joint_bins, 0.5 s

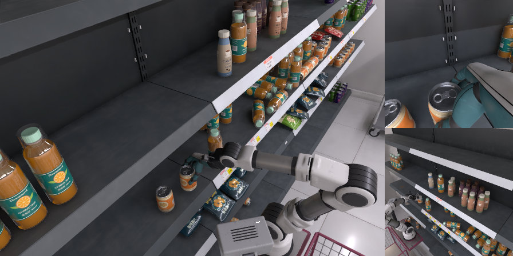R joints -1 -36 15 131 -1 33 64, 596 43 94, 34 51 -79, 83 -55 0, 58, tips 15 9 125, 22 82 126, 4 83 125, -13 77 122. Camera 44 597 916, 54 -59 -60, -78 -62 -9

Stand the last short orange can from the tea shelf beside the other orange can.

126 140 127 137 129 107 124 115 128 128 128 128 128 128 128 128 128 128 128 128
